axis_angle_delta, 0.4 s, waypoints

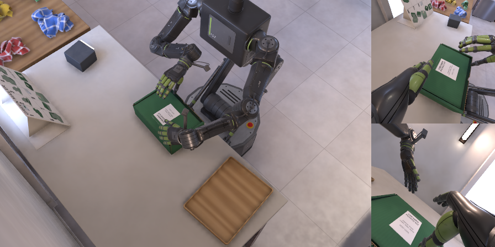R 447 15 956, 63 11 -76, 75 14 64, 96, tips 15 -12 123, 21 105 125, 4 107 125, -13 107 122, -28 105 102. L 532 193 964, -67 -14 -73, -54 76 35, 29, tips 55 -104 75, 27 -143 97, 4 -153 102, -17 -145 97, -40 -123 85. Base. Camera 1139 808 2506, -36 -35 -87, -72 70 1

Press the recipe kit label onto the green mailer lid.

right position: -3.6 6.3 -3.0; rotation: 0.03 0.07 1.00 6.0; thumb: 0.0 0.0 0.0; index: 0.0 0.2 -0.1; middle: 0.0 0.0 0.0; ring: 0.0 -0.1 0.0; little: 0.1 0.0 0.0
left position: 0.8 -6.4 -2.0; rotation: 0.18 0.78 0.60 14.8; gripper: 2.9; thumb: 0.0 -0.1 -0.1; index: 0.0 0.1 0.0; middle: 0.0 0.0 0.0; ring: 0.0 0.0 0.0; little: 0.0 0.1 0.1
base: 0.0 0.1 0.0
